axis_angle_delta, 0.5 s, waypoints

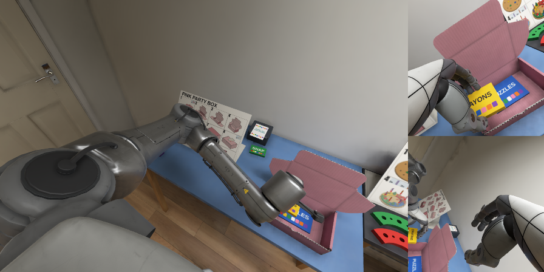R 487 -354 1329, 27 39 -88, 50 72 47, 48, tips 13 19 134, 25 83 135, 7 83 135, -11 84 131. L 496 -51 996, 0 -12 -99, -100 6 0, 52, tips 13 -14 134, 25 -83 136, 7 -83 135, -11 -83 131. Base. Head 34 46. Camera 122 41 1584, 57 40 -72, 57 -82 0

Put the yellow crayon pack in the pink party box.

right position: 0.0 0.0 0.0; rotation: -0.74 -0.58 -0.34 0.1; gripper: 4.8; thumb: 0.0 0.0 0.0; index: 0.0 0.0 0.0; middle: 0.0 0.0 0.0; ring: 0.0 0.0 0.0
left position: 0.0 0.0 0.0; gripper: 3.8; thumb: -0.1 -1.8 -0.3; index: 0.0 0.9 -0.1; middle: 0.0 0.6 -0.1; ring: 0.0 0.3 -0.1
base: 1.9 -5.2 4.2
